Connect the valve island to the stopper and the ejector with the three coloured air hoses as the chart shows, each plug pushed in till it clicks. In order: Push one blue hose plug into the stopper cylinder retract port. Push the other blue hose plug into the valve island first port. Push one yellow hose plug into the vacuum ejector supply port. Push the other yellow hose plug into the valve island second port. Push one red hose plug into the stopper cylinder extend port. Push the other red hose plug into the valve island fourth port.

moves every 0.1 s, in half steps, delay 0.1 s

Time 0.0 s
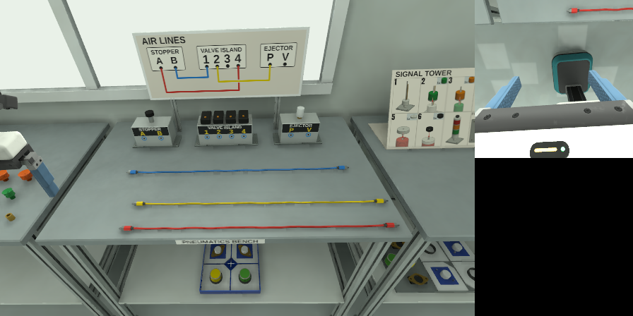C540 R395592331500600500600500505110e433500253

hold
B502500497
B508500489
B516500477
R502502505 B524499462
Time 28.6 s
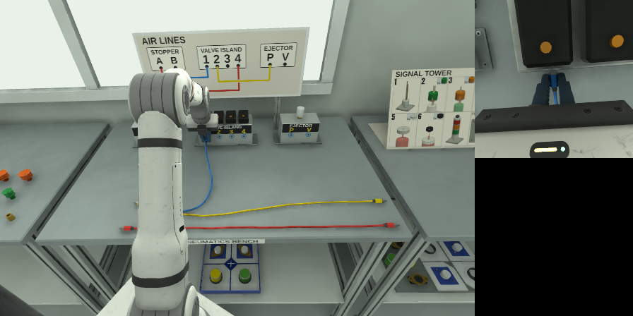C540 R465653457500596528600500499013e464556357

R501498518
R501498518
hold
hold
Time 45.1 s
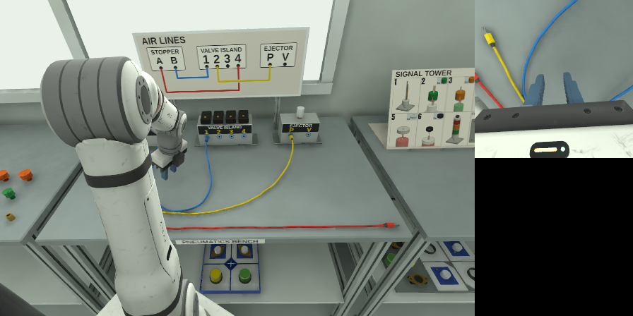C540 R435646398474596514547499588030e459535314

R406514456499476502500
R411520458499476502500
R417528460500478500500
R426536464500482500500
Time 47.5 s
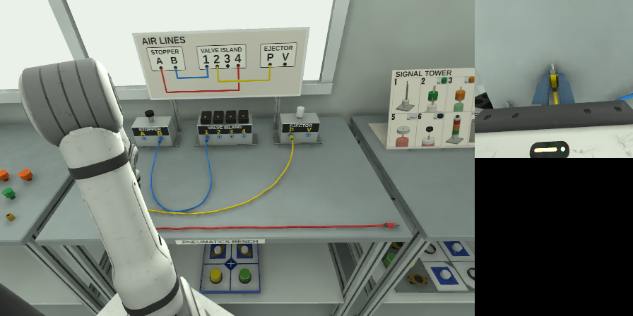C540 R404663383471596506523500597013e448539322

hold
hold
R507478505500506500500
R515456510500514500500
R530436521502522501500
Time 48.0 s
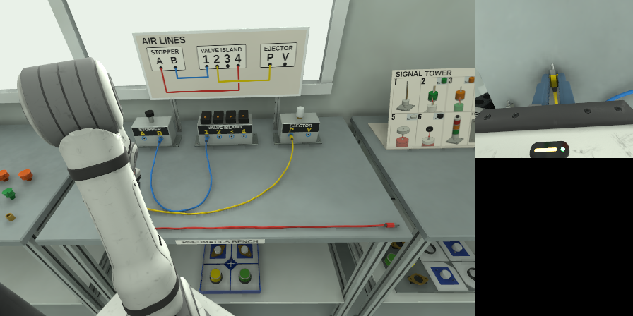C540 R405659385472596508527500596013e450538319

R541430532500528500500
R556442544500532500500
R567462553500534500500
R574482558500536500500
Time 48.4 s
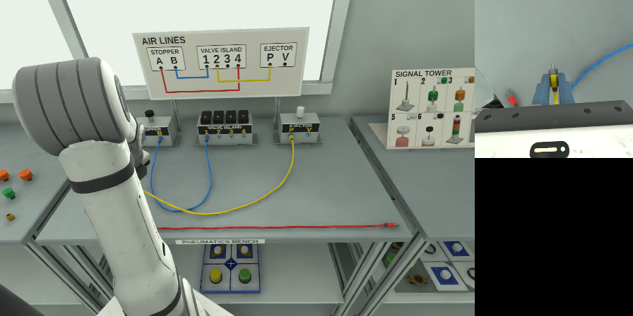C540 R416647393473595514548500588013e456536313

R578492559501536498500
R580498560501538498500
R579498562500538500500
R579498562500536500500
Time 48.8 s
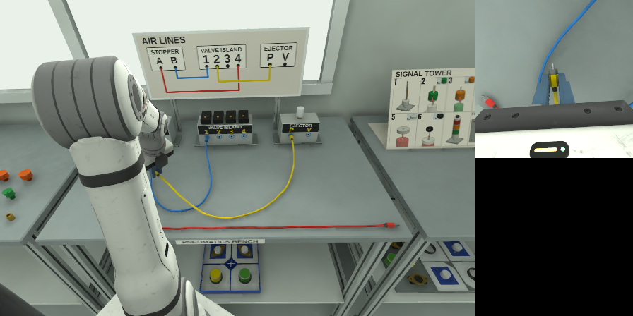C540 R433646405478595521570501572013e458536318

R580496560501536498500
R581496560501536498500
R580496560501536498500
R580498560500536500500
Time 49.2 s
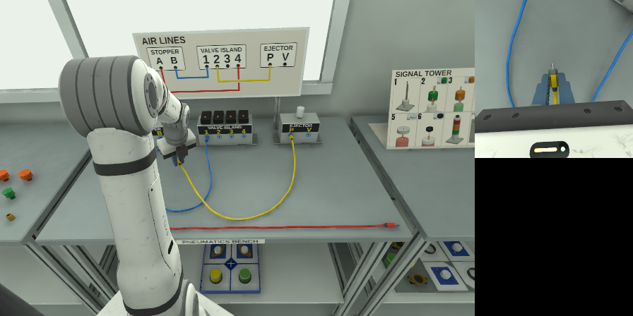C540 R450645418485596525586500551013e462538325

R580498560500536500500
R580498560501536498500
R578500559501536498500
R570504562500534500500
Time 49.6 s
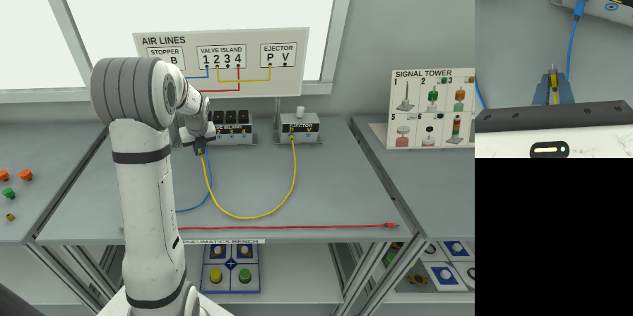C540 R466645430492596528596500527013e466542333

R562510566500534500500
R547520571501530498500
R533528569501526498500
R517530559503520499500
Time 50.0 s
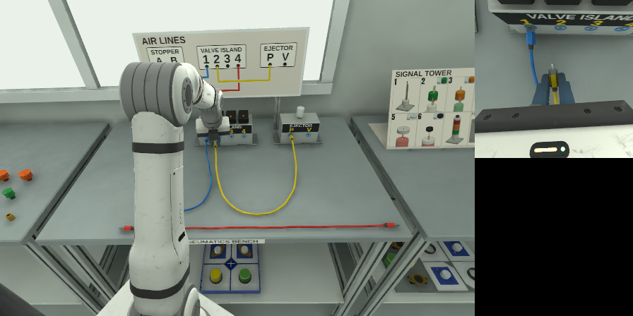C540 R477649445498596529600500506013e469549346

R506526543502514501500
R499514523
R499504508500502500500
hold
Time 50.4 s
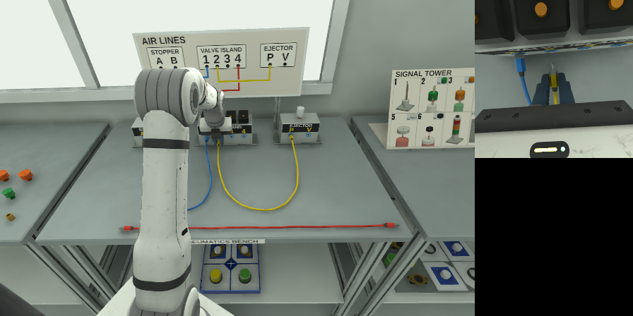C540 R478653451500596530600500499013e469552351

hold
R500500500
R499500508
R498498516
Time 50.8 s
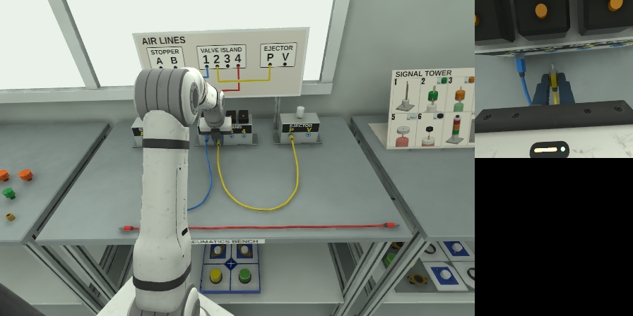C540 R478653451500595530600500499013e469553352

R499500519
R499500519
R500500517
R499500514
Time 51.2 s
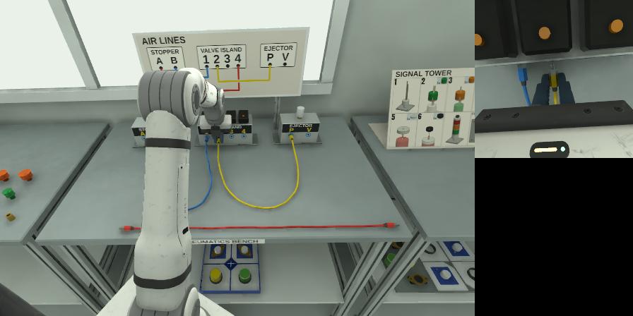C540 R478653455500596530600500499013e469555355

R499500513
R499498514
R498498516
R499498514
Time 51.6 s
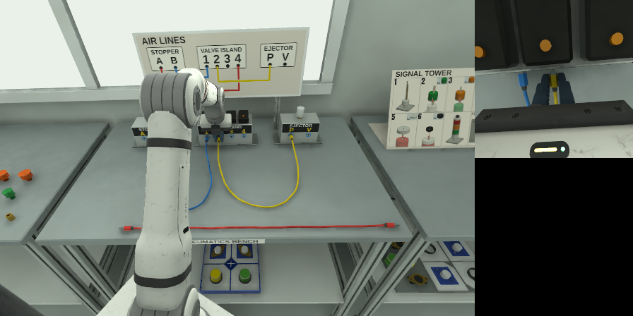C540 R478653456500596528600500499013e469556356

R499498514
R500498517
R499498519
hold
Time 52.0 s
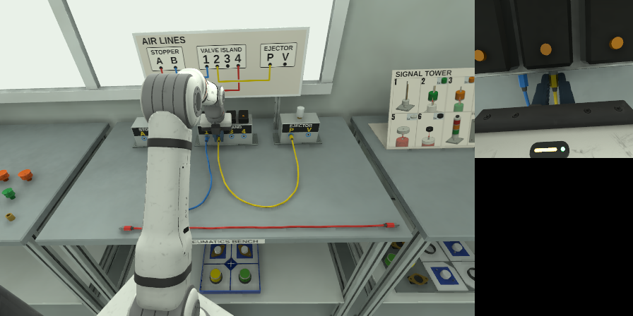C540 R478653457500596528600500499013e469557357

hold
hold
R499498504
R499498497
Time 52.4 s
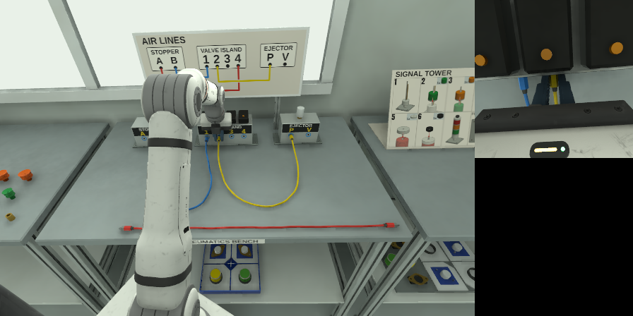C540 R478653458500596528600500499013e469557357

R500498496
hold
hold
R500498500
hold
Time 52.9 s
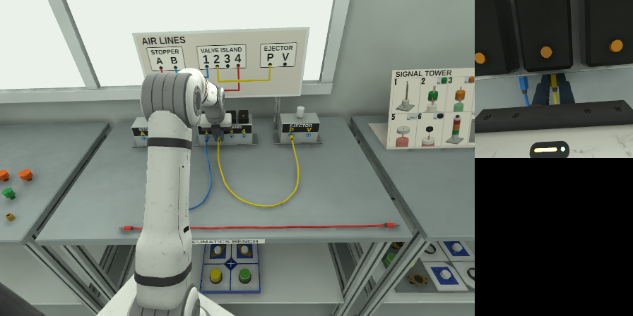C540 R478653458500595530600500499013e469556356

hold
hold
R500498500500500500513
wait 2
R499500497
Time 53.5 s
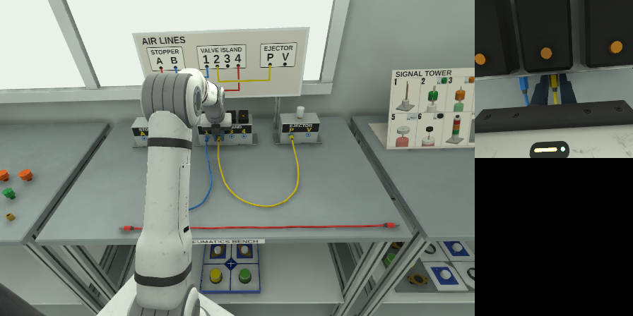C540 R478653458500596529600500499026e469556356

hold
hold
R500500500
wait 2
R498478488500496500504
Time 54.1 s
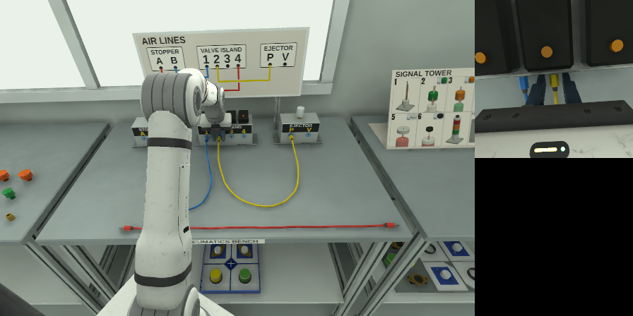C540 R478653458500596529600500499026e469556356

R494456476500488500500
R483444457500480500500
R468452440500472500500
R454470426500466500500
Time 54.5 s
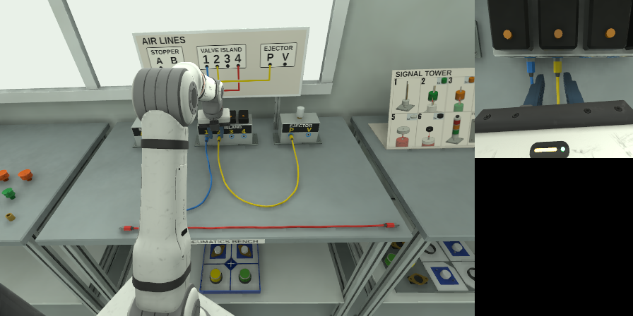C540 R474643449496596529599500512030e468549347

R448488421500464500500
R444502419500464500500
R444506419500464500500
R442504419498462499500
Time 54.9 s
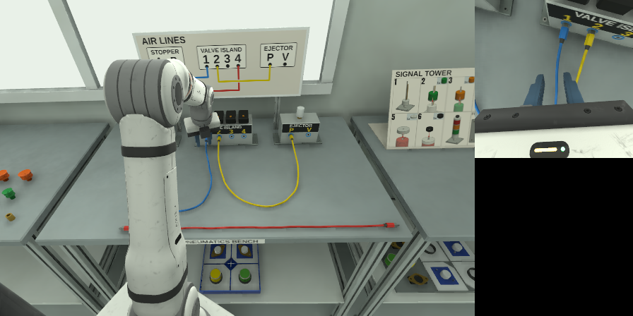C540 R463642433489595528593500538030e465542334

R444504419498462499500
R442506419500464500500
R445506418499464502500
R443504417497464501500
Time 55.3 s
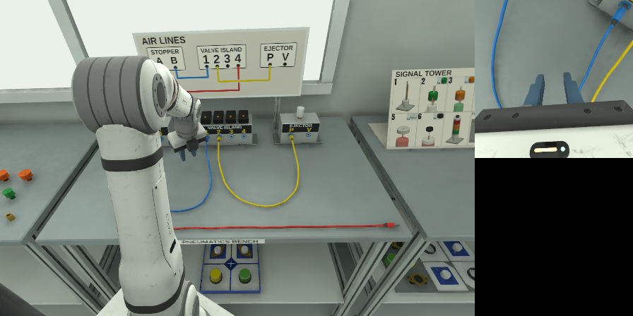C540 R451643416482595524579499561030e462538322

R444504419498464499500
R442504419500464500500
R443506417499464502500
R445506418499462502500
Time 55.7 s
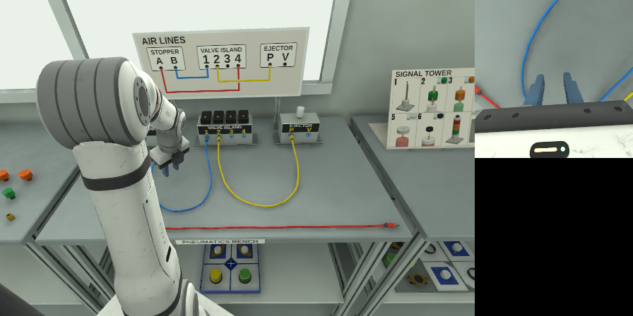C540 R438644398477595519561499580030e461535311

R445506418498462499500
R446506418498464499500
R446508420499466502500
R447516423499466502500
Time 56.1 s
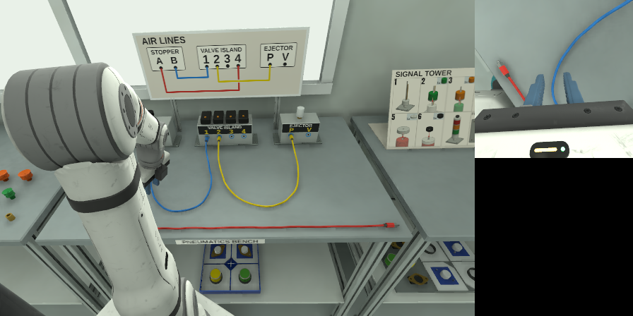C540 R427646381473596512538499593030e460534302

R451524424500466500500
R453530429498470499500
R458536434497472501500
R466536450499478502500
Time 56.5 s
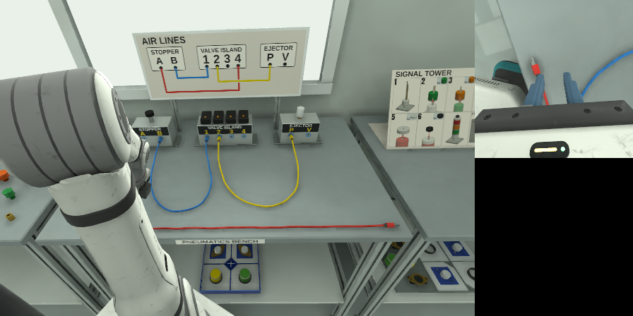C540 R417652366471596505516500599030e460533299

R478530463499484502500
R488516480500492500500
hold
hold
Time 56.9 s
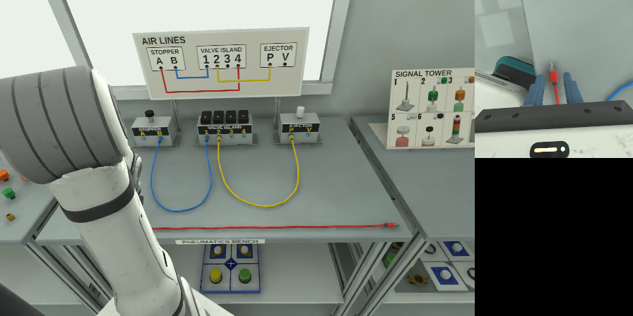C540 R414656361471596503508500600030e459533301

hold
hold
R498512499500492500500
R498526499500486500500
R498536499500488500500
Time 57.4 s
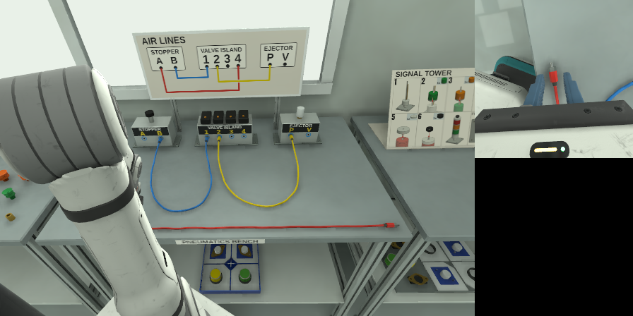C540 R414658361471596502505500600030e457534303

R500534500
R500520500
R500508500
hold
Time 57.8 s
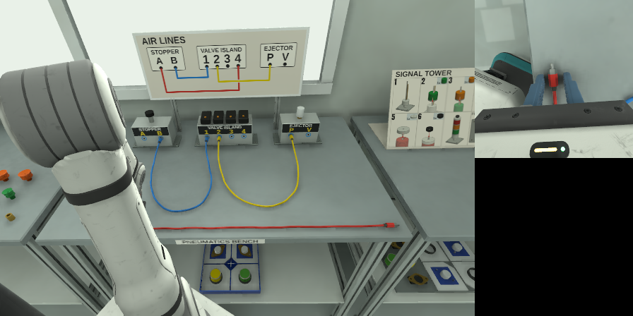C540 R413663362470596501501500600030e455535308

hold
R501500498498500499491
R501498498500500500470
hold
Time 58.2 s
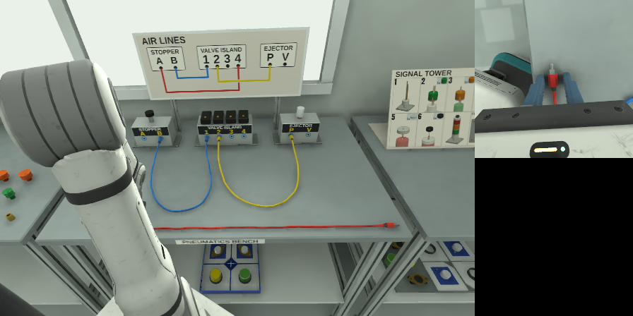C540 R413663361471596500501500600030e455535308

R500498500500500500500
hold
hold
hold
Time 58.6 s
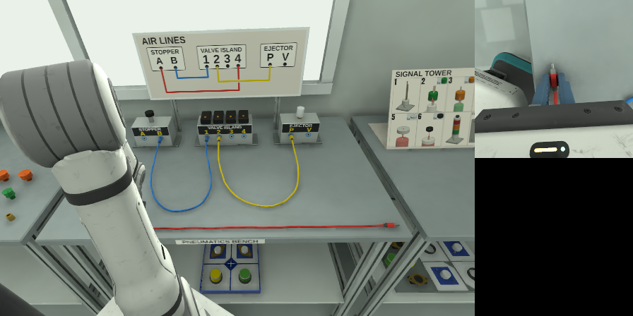C540 R413663361471596500501500600013e456534308

hold
hold
R497478507500508500500
R495456517500516500500
R494438530500526500500
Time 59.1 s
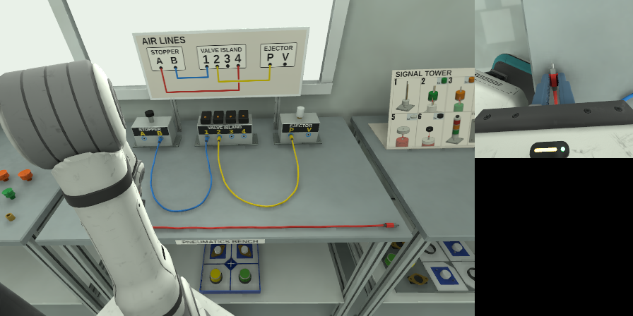C540 R413659363471596502507500600013e457534304

R494434543500532500500
R489442554500536500500
R488460562500536500500
R485480569500536500500
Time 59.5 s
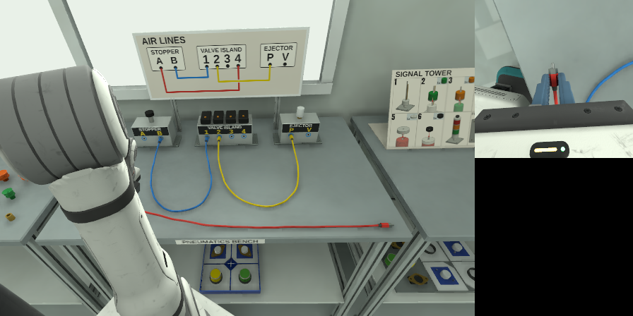C540 R411647374472596509531500595013e458534302

R485492576500538500500
R485496576502538501500
R487496577502536501500
R487496575502536501500
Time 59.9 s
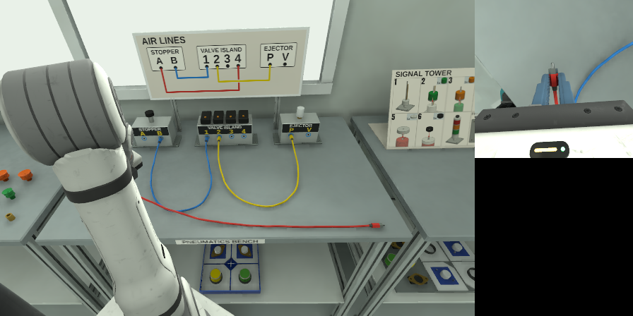C540 R408646389476596516555500583013e454535311

R485498576500538500500
R485496576500538500500
R487496577500536500500
R487496575502536501500
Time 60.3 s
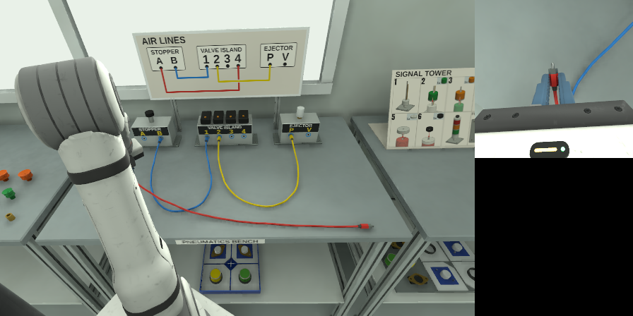C540 R405645406481596522576500565013e449538321

R487496575502538501500
R486496574502538501500
R487498575500538500500
R487498575500536500500
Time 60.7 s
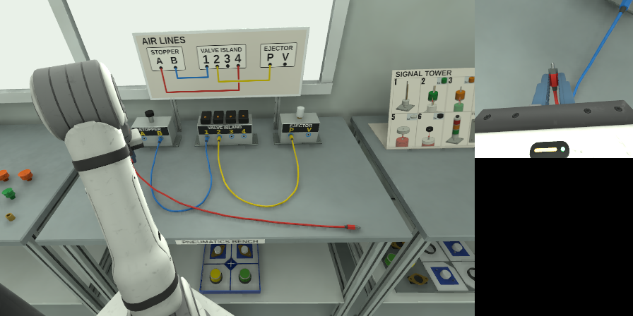C540 R403645421488596526591500542013e444543332

R487500575502536501500
R490504574502536501500
R492512574500534500500
R494520575500532500500
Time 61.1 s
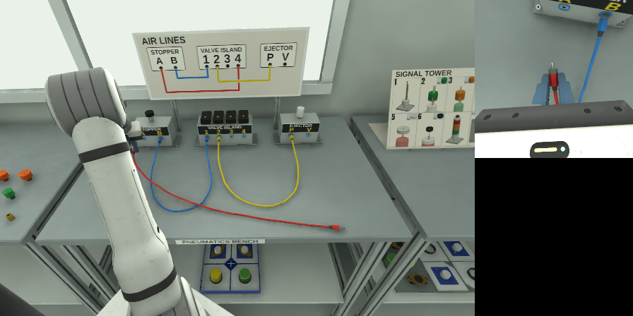C540 R401646437495596529598500518013e439550343

R496528574502530501500
R499530562502524501500
R501526546500516500500
R501514524500508500500
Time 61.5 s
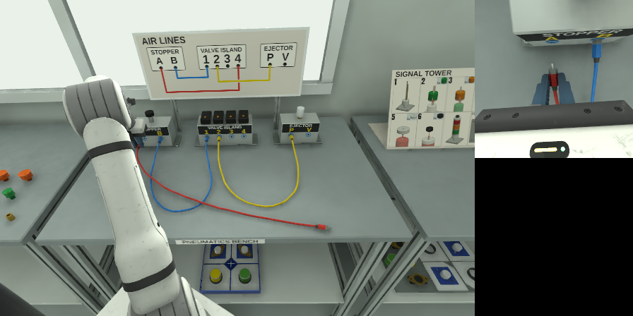C540 R400652450500596529600500500013e435559354

hold
R500498500502500501500
hold
hold
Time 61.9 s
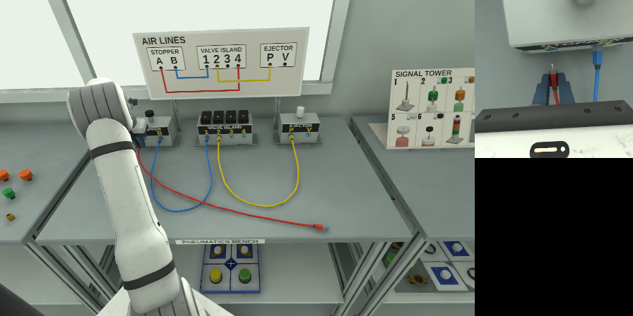C540 R400653451500595530600500499013e435560355

hold
R501500509
R501500520
R501500524
R501500520
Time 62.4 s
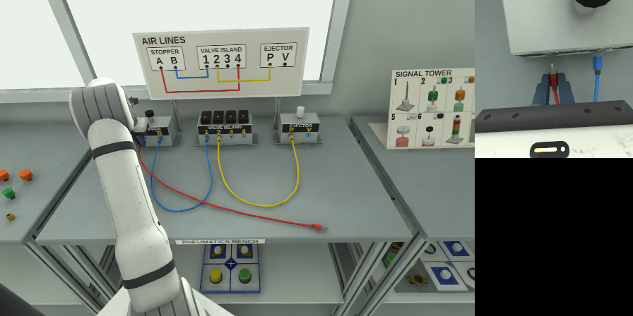C540 R401653454500596530600500499013e435562357

R500498517
R499498514
R500500515
R500500515
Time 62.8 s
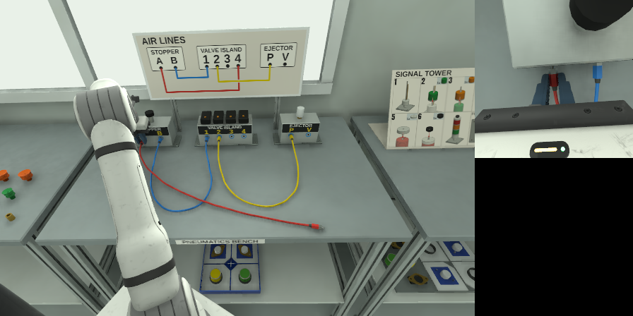C540 R401653457500596529600500499013e434564359

R500500515
R500500515
R500500515
R500500517
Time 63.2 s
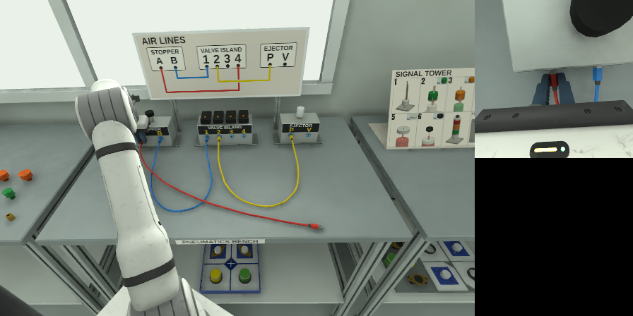C540 R401653457500596528600500499013e434565360

R501500520
hold
hold
R500500504
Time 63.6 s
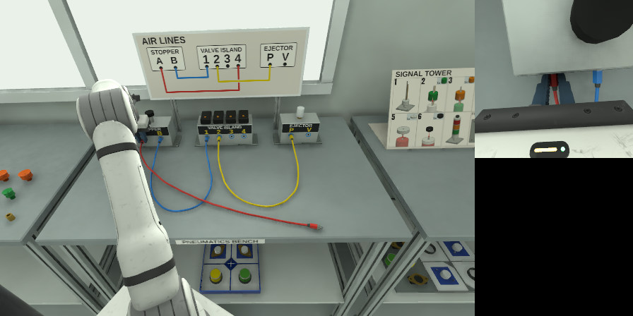C540 R401653458500596528600500499013e434566361

R501500496
R500500496
hold
hold
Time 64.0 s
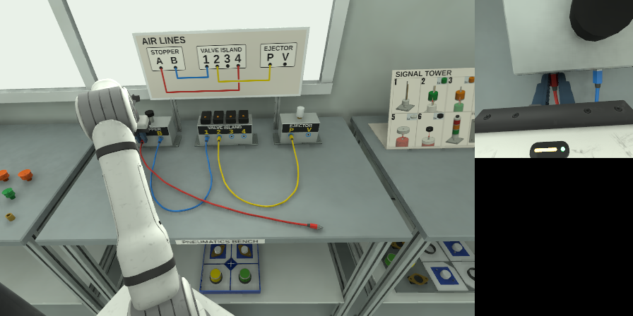C540 R401653458500595530600500499013e434564360

R500498494498500499513
hold
R500498496
hold
hold
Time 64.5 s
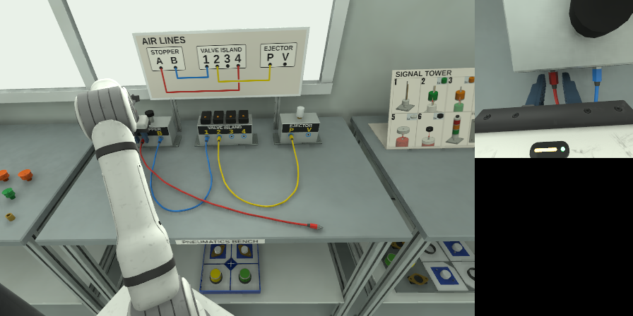C540 R401652458500596530600500499026e434564359

R500500500
hold
hold
R504478491500504500504
R510454480500510500500
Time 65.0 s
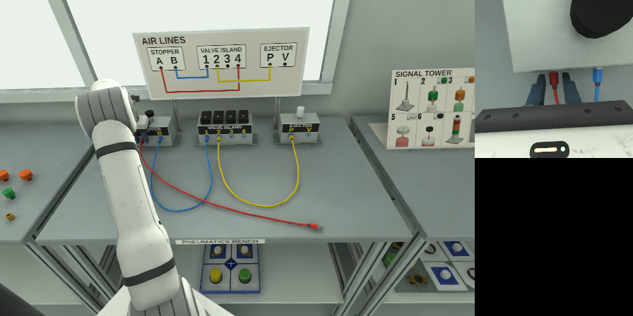C540 R401651457501596529600500498026e435564359

R533442461502520501500
R558450448500528500500
R582472440500532500500
R595492441498532499500
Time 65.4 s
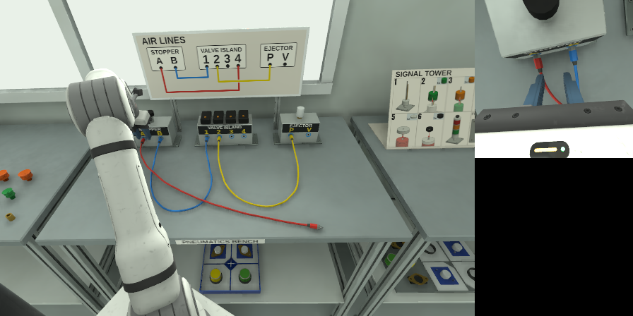C540 R411642447505595530598500481030e440553349

R601502441498534499500
R601502441500534500500
R600504439500534500500
R599504441498534499500
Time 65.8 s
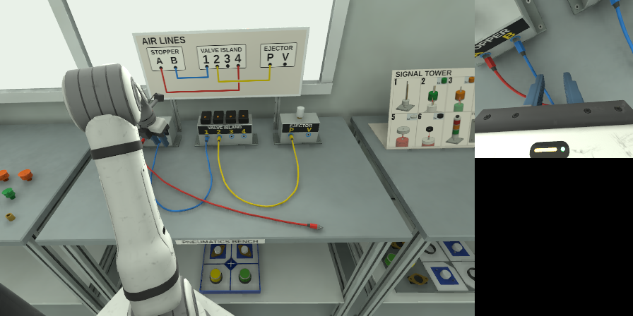C540 R432642435512595527591501458030e449545338

R599504441498532499500
R599504441498532499500
R600502439498534499500
R599502441499534497500
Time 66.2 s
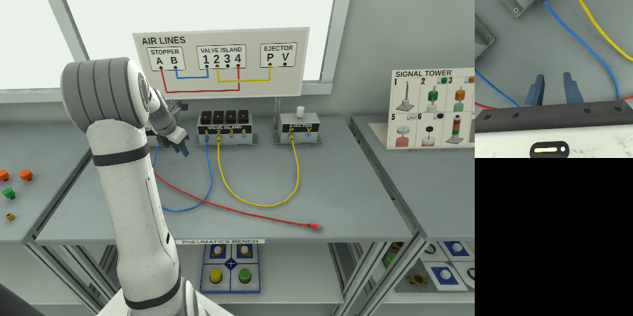C540 R453643422518596523578501437030e456540329

R599504441501534498500
R599504441500534500500
R597504440498534499500
R597502440498532499500
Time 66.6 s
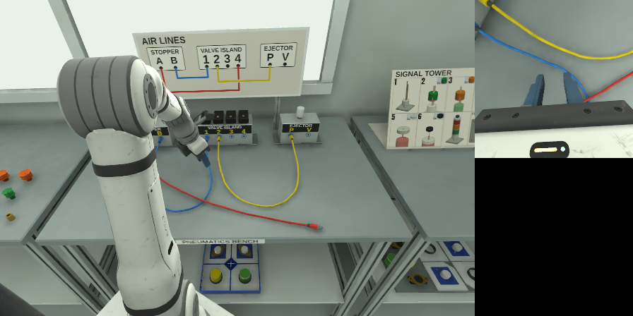C540 R474644409523596518560501420030e462537320

R597502440500532500500
R600502439500534500500
R599504441499534497500
R599504441499534497500
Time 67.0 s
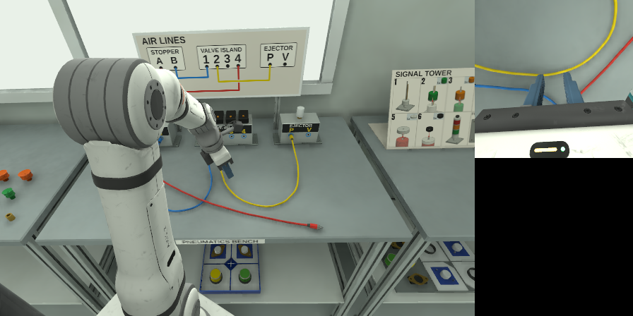C540 R494644396527596512539501408030e466535313

R599502441498532499500
R597502440498534499500
R597502440499534497500
R599502441501534498500
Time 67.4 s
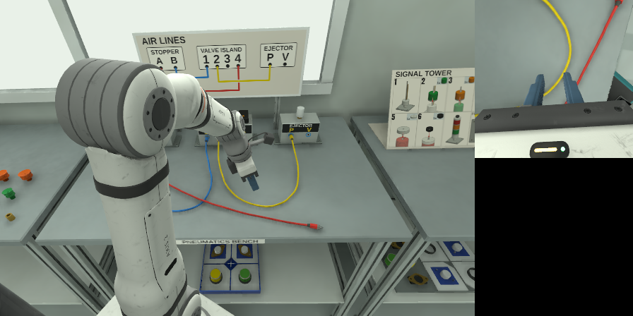C540 R514645383529596505516500401030e469535310

R599504441500532500500
R597506442498532499500
R591512444499532497500
R588520447499530497500
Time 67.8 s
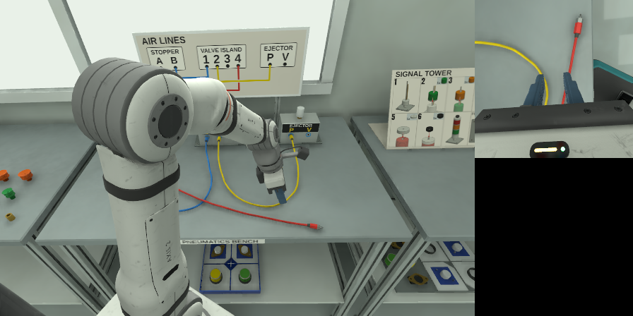C540 R534647371529596498493500400030e474535310

R582530451498526499500
R574536456500524500500
R557536465501520498500
R540530475499514497500
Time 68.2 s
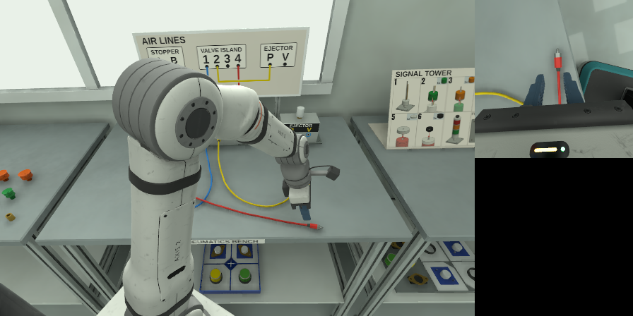C540 R549654361528596493475500403030e483537313

R522518489
R508506497
hold
hold
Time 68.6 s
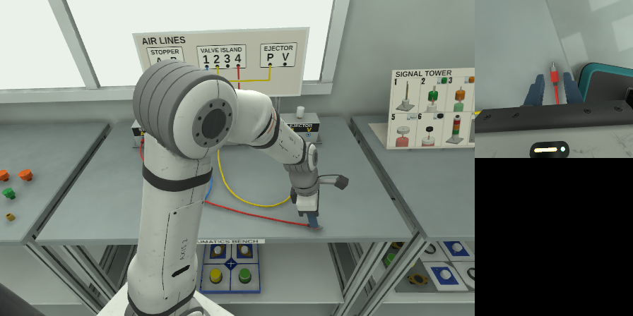C540 R551656359529595492473500404030e485538315

R502516501500498500500
R503532499500494500500
R503538499
R500530500
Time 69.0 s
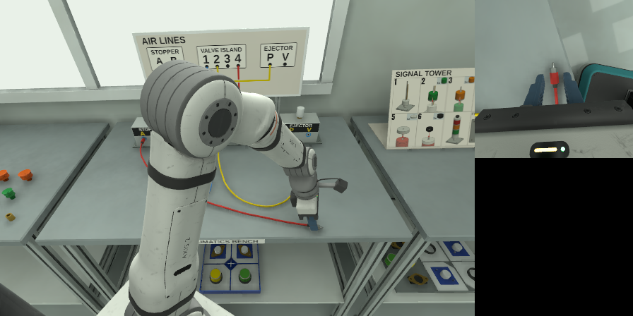C540 R552661359529595492475500403030e488539317

R500516500
R500506500
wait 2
R500500500500500500470
hold
